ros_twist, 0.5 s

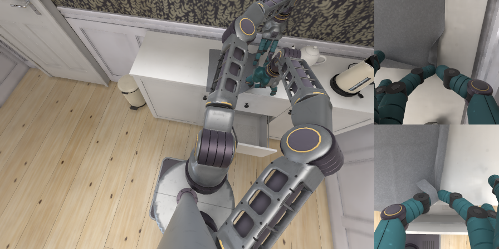R 278 747 912, -2 31 -95, 100 1 -1, 0, tips 0 -13 233, 37 124 233, 0 13 236, -37 124 232. L 310 1061 920, 0 5 -100, -1 100 5, 0, tips 0 13 232, 37 -124 232, 0 -14 236, -37 -124 232. Camera -37 67 1738, -7 36 -93, 98 19 0

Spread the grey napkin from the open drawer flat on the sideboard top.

right_twist: {linear: {x: 0.006, y: -0.001, z: -0.006}, angular: {x: -0.01, y: 0.00, z: 0.00}}
right_gripper: {position: 0.000}
right_thumb: {thumb_x: 0.000, thumb_y: 0.000, thumb_z: 0.000}
right_index: {index_x: 0.000, index_y: 0.000, index_z: 0.000}
right_middle: {middle_x: 0.000, middle_y: 0.000, middle_z: 0.000}
right_ring: {ring_x: 0.000, ring_y: 0.000, ring_z: 0.000}
left_twist: {linear: {x: 0.006, y: 0.000, z: -0.006}, angular: {x: 0.00, y: 0.00, z: 0.00}}
left_gripper: {position: 0.000}
left_thumb: {thumb_x: 0.000, thumb_y: 0.000, thumb_z: 0.000}
left_index: {index_x: 0.000, index_y: 0.000, index_z: 0.000}
left_middle: {middle_x: 0.000, middle_y: 0.000, middle_z: 0.000}
left_ring: {ring_x: 0.000, ring_y: 0.000, ring_z: 0.000}
